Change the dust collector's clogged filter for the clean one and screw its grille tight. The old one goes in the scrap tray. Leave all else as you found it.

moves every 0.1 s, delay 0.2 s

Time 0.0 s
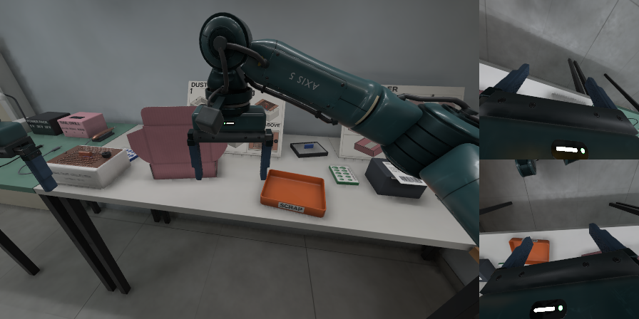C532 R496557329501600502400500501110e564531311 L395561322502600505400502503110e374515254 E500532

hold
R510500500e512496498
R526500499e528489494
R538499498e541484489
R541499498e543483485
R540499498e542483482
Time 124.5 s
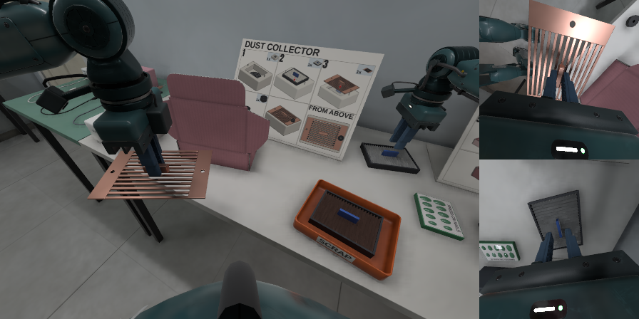C542 R618588363501600499522501598024e617539289 L461561312505600498503502600011e395524295 E500542

R500508500
R499507500
R500507500
R500507500
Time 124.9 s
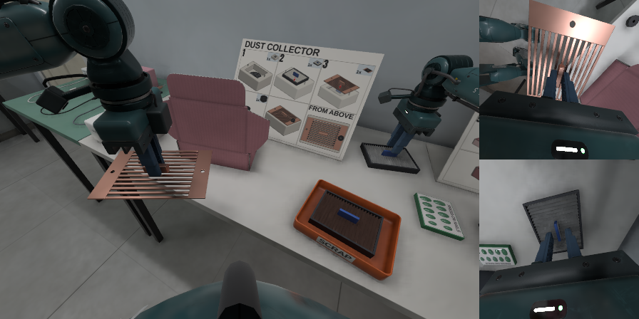C542 R618592364501600498522501598024e617541289 L461561312505600498503502600011e395524295 E500542

R500507500
R500507500
R501505500
hold
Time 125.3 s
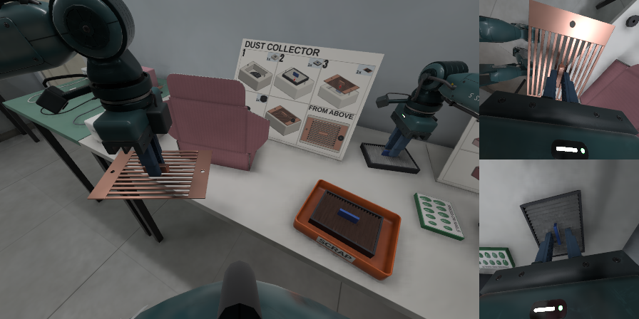C542 R618595364501600499522501598024e617542289 L461561312505600498503502600011e395524295 E500542

R500500500
hold
hold
R499500499500500500494
R499500498500500500476
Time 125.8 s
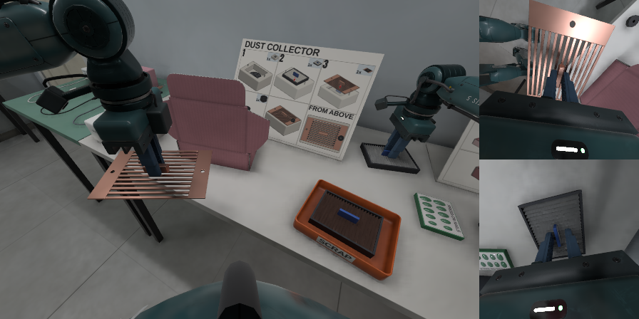C542 R618597364501600499522501598024e617543289 L461561312505600498503502600011e395524295 E500542

hold
hold
hold
hold
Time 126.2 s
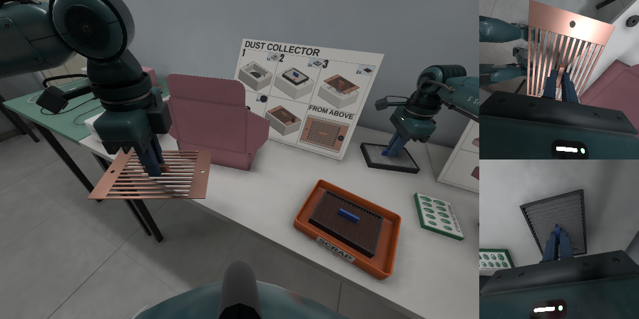C542 R618597363501600499522501598006e618543289 L461561312505600498503502600011e395524295 E500542

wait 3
R499497499
R499494498
R499491498
R499490498
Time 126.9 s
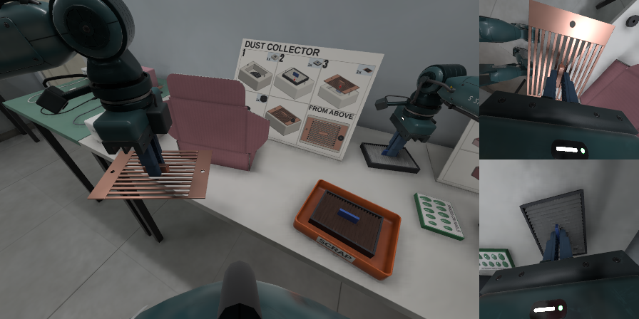C542 R618596363501600499522501598005e618543289 L461561312505600498503502600011e395524295 E500542

R498485494
R496480489
R494477487
R493478487
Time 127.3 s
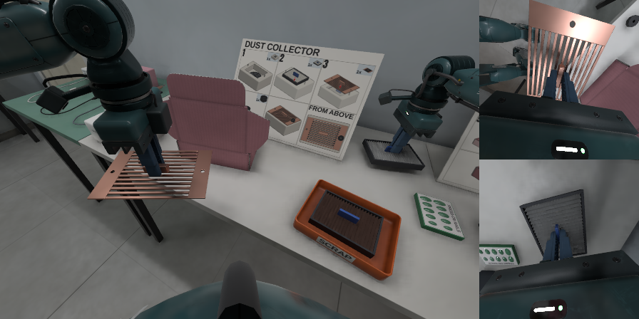C542 R617591361501600499522501598005e619541287 L461561312505600498503502600011e395524294 E500542

R493479487
R491480485
R483484480500499500500
R474489474500498500500
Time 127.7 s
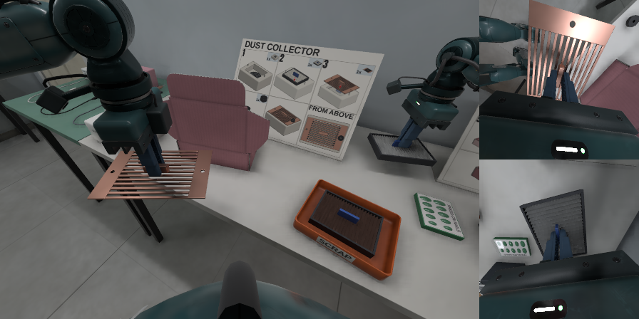C542 R614581356501600499522501598005e622538283 L461561312505600498503502600011e395524295 E500542

R470493472500497500500
R469493472499497500500e507495487
R469493472499496501500
R468492472499496501500
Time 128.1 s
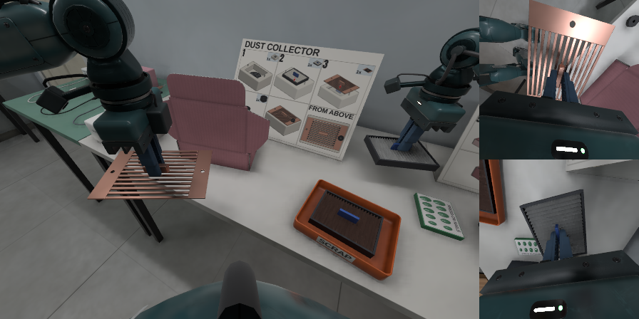C542 R604577345502600500519500598005e626537277 L461561312505600498503502600011e395524295 E500542

R469493473500497500500
R469494472500497500500
R469494472499497501500
R469493472499497501500
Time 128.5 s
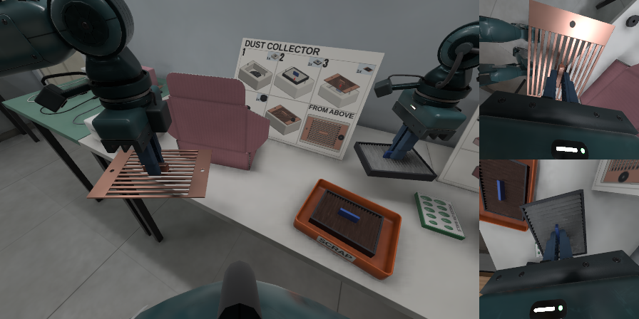C542 R590573334502600500514500599005e628535273 L461561312505600498503502600011e395523294 E500542

R468494471499497500500
R469495470500496500500
R469494471500496501500
R470493472499497501500
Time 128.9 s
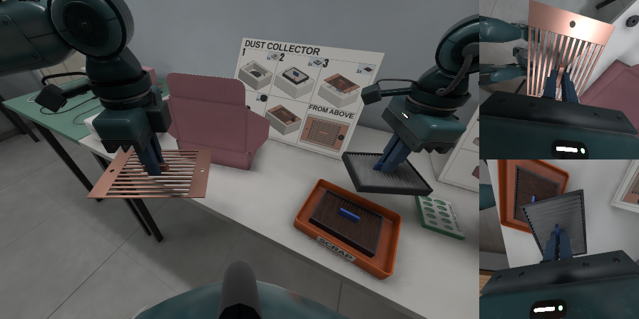C542 R577571321502600499509501600005e628534272 L461561312505600498503502600011e395523295 E500542

R470493473499497500500
R470493473500497500500
R470492472500497500500e491488513
R473492473500497501500e489486512
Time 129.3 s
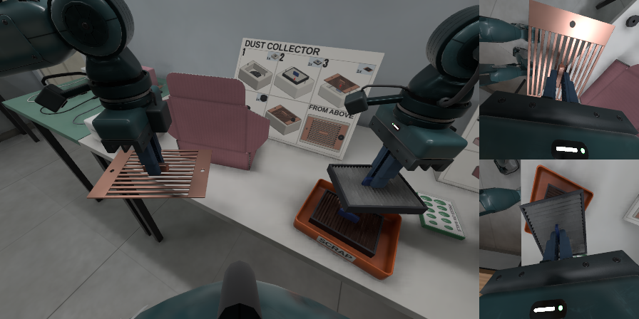C542 R564568310502600499504501600005e627532275 L461561312505600498503502600011e395524295 E500542

R483495483
R494498494499499500500
R499500500
hold
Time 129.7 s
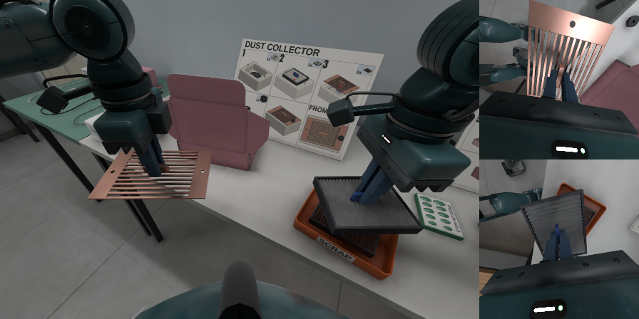C542 R555566301502600500501500600005e623528280 L461561312505600498503502600011e395524295 E500542

hold
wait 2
B500502499
B501504498
B501506498
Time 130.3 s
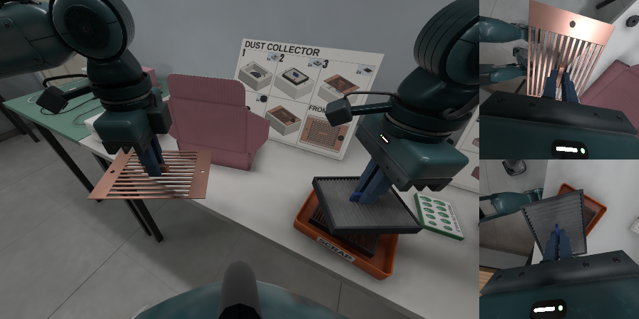C542 R555566301502600499500501600005e623528281 L461561312505600498503502600011e395524295 E500542

B501508497
B502510496
B502512495
B502513495
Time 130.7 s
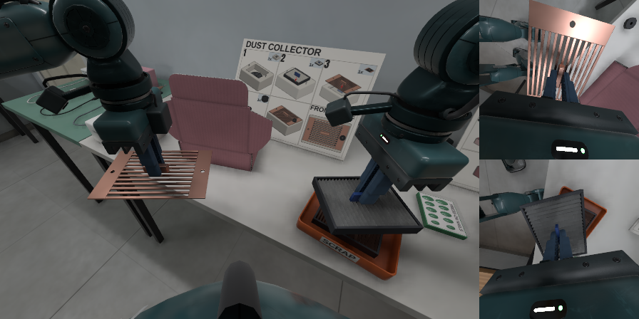C542 R555566301502600499501501600005e623528281 L460561312505600498503502600011e395524294 E500542

B503515494
B503517493
B503520492
B504521492
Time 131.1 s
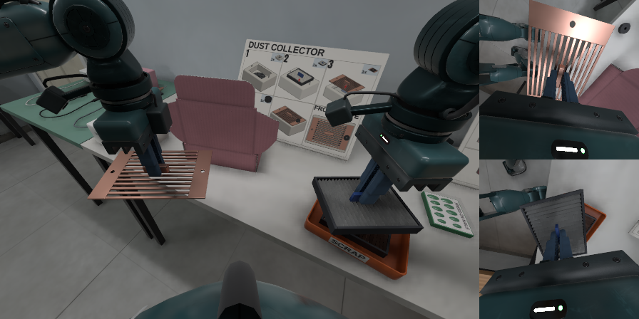C542 R553559299502600499500501600005e621522278 L458555310505600498502502600011e393517291 E500542

B504523491
B504524491
B504526490
B505527489
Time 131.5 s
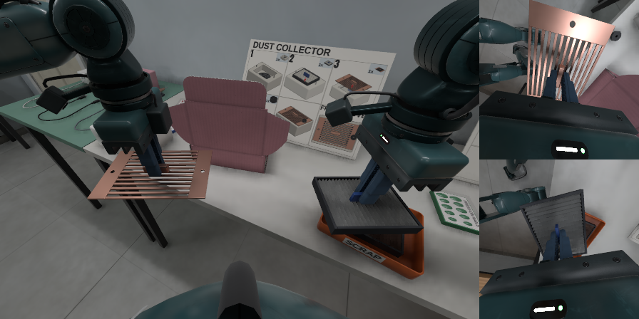C542 R550564299502600499500501600005e619526279 L456559310505600498502502600011e391521291 E500542

B506529488
B506530488
B506532488
B506533487
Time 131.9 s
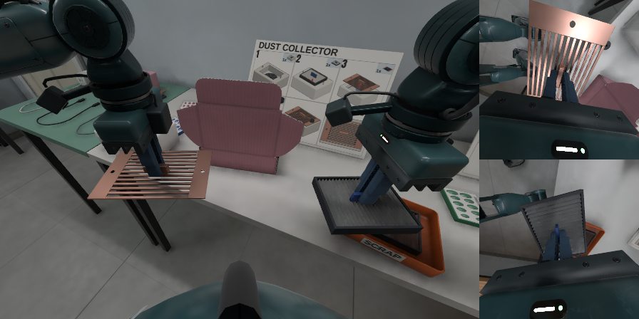C542 R551563299502600499500501600005e620525279 L457558310505600498502502600011e392521291 E500542

B506534486
B506536486
B506537486
B507537485
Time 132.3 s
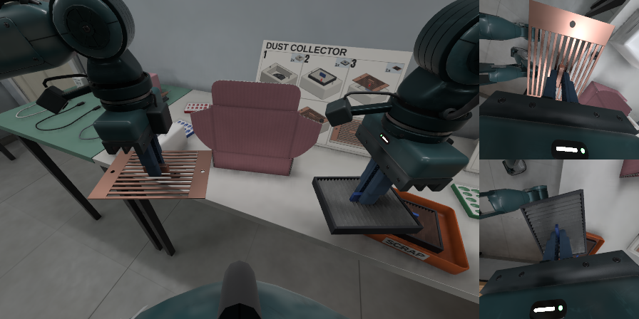C542 R551563298502600499501501600005e620525277 L456558309505600498503502600011e392521291 E500542

B507538485
B507539484
B507539484
B507540484
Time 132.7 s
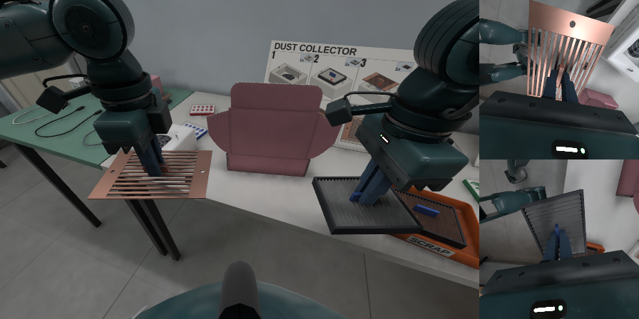C542 R551563298502600499500501600005e620526279 L457559309505600498502502600011e392521290 E500542

B507541484
B508542484
B508542484
B508541483
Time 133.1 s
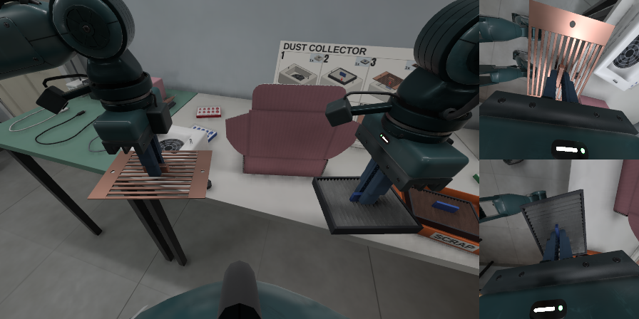C542 R550565297502600499502501600005e620528277 L456561310505600498504502600011e392523292 E500542

B508541483
B508542483
B507542484
B507541484
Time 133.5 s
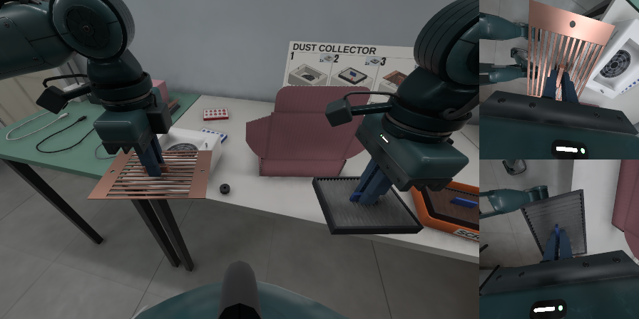C542 R552564297502600499501501600005e621527277 L458560309505600498503502600011e393522291 E500542

B507541484
B508541483
B508541484
B507540484
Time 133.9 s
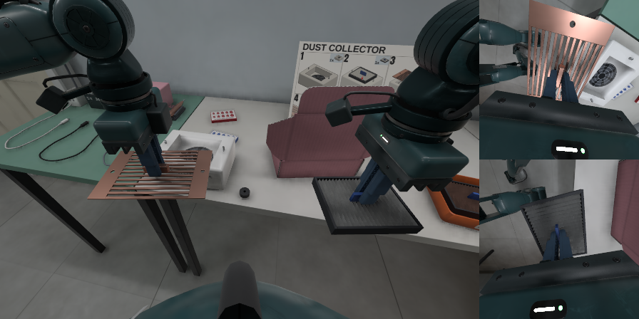C542 R549564298502600499500501600005e616527278 L455560309505600498502502600011e388522291 E500542

B507539485
B507538485
B507537485
B506536485
